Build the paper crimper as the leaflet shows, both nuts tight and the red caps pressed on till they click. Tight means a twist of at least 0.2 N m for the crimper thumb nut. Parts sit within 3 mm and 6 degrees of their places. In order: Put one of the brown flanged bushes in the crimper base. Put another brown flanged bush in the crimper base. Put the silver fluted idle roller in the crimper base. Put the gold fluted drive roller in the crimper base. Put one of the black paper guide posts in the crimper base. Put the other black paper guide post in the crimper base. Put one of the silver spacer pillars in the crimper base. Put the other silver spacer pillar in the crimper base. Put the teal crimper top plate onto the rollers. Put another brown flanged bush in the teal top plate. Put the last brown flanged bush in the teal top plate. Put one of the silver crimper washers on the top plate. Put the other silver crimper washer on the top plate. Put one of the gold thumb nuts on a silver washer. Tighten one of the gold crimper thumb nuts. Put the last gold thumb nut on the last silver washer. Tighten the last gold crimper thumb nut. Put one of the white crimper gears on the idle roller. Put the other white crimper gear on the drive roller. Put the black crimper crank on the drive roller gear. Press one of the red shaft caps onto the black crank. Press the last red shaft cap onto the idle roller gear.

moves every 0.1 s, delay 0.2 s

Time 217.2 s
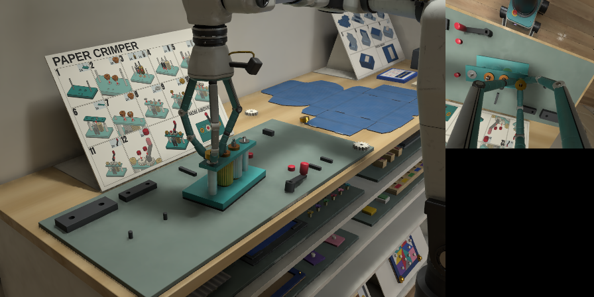C524 R493594459501600498420499440021t500485699i516509700m486509699e559527523

R500500500500508500500t501512496i477489491m516491494
R500500499500518500500t501513496i476488490m517490493
R500500499500538500500t501513496
R500500499500555500500t501513496i477489491
R500500499500568500500
R500500499500574500500e503491501
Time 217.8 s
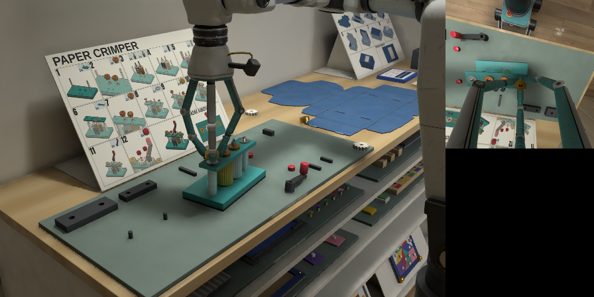C524 R493594459500600497407499462020t500485699i516508699m486509699e560526523

R500500499500576500500
R499500499500573500500
R499500500500553500500t501514495i476491490m516491494
R499500500
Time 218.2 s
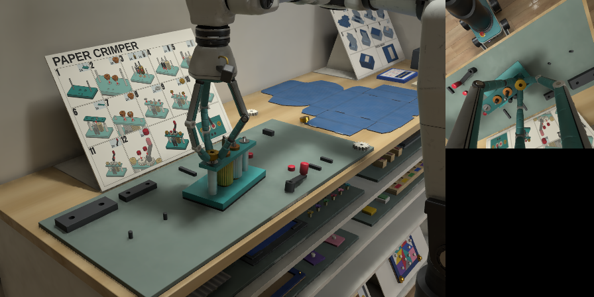C524 R494594459498600498409499541020t500485699i516508699m486509698e560524523

R499500500501512500500
hold
hold
hold
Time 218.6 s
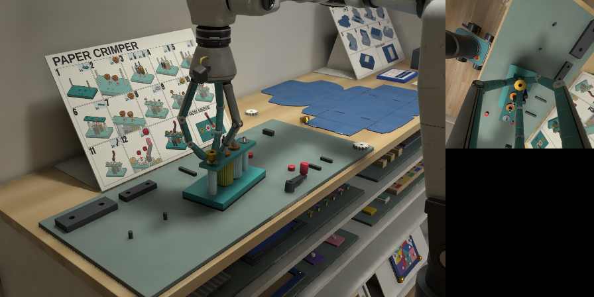C524 R494594458498600499429499570020t500484699i515508699m486508699e560523523

hold
R500499499500500500500
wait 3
R500499499
hold
Rt501514496i478490491
hold
Rt501510497i484493494m512494496
R499500501500499500500t500503499i495498499m503498499
R499500502501496500500t500499500i501500500m499500500
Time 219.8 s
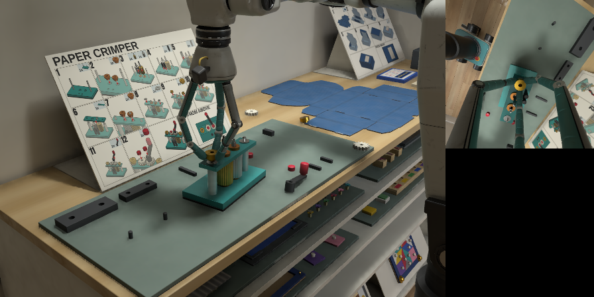C524 R494594458498600499429499571020t500484699i515508699m485508699e560523523

R499500502501488500500t500499500i501501500m499501500
R500500502501476500500t500499500i501502500m498502500
R500500500500458500500t500499500i501502500m498502500
R500500499500442500500t500497499i503502500m497502500
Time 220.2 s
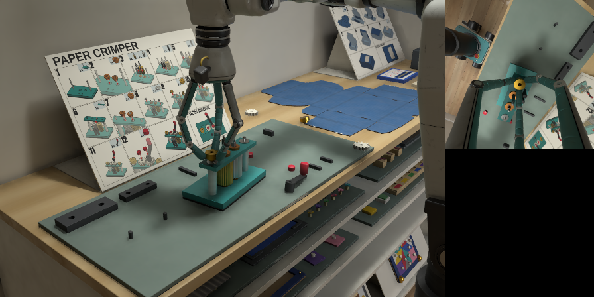C524 R494594459498600499422499562025t500481700i517509699m484509699e560523523

R499500498500432500500i503502499
R499500497500427500500i503501499e499506500
R499500497500426500500t500499500i501500500
R500500497500431500500t500499501
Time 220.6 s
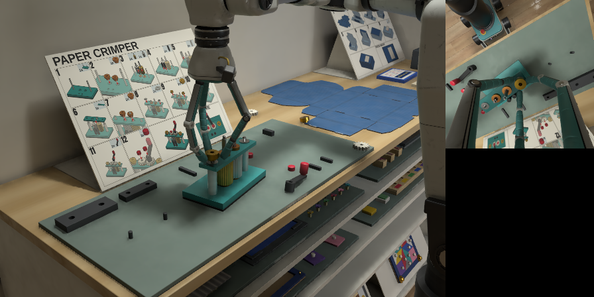C524 R493594459499600498400499497032t500478699i520512699m481511699e560526523

R500500498500451500500m499501501
hold
hold
hold
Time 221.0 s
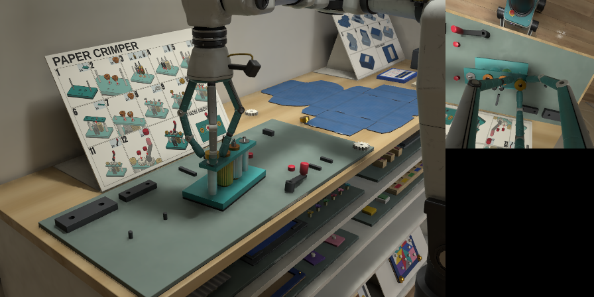C524 R493595459501600497421499439034t500477700i521511699m480511700e559527523

hold
Rt500501500m501499500
Rt500505500i496498501m505497500
R501498498500503500500t500505500
R500498498500511500500t500505500i496498500m505497500
R500499498500523500500t500505500i494497500m505497500
